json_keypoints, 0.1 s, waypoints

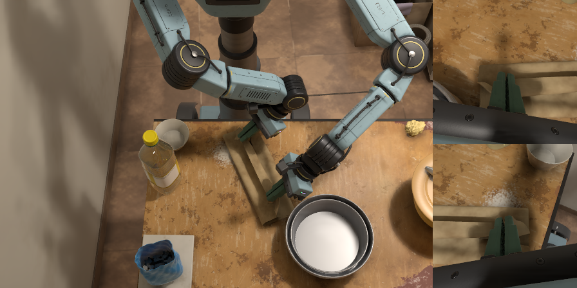R 336 24 61, 22 -63 -75, -81 -54 22, 3. L 516 102 64, 25 -61 -75, -97 -19 -16, 2. Camera 1078 71 1468, -45 -8 -89, -4 100 -7
{"right": {"points": [309.7, 99.6, 150.7, 345.3, 30.5, 58.6, 326.8, 18.2, 63.5]}, "left": {"points": [487.1, 174.7, 155.0, 505.8, 99.6, 62.7, 527.2, 103.8, 66.2]}}

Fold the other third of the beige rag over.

{"right": {"points": [330.7, 60.2, 170.5, 368.0, -8.2, 78.4, 347.2, -22.0, 83.7]}, "left": {"points": [498.3, 134.2, 175.4, 518.3, 59.8, 82.9, 537.6, 63.7, 86.0]}}
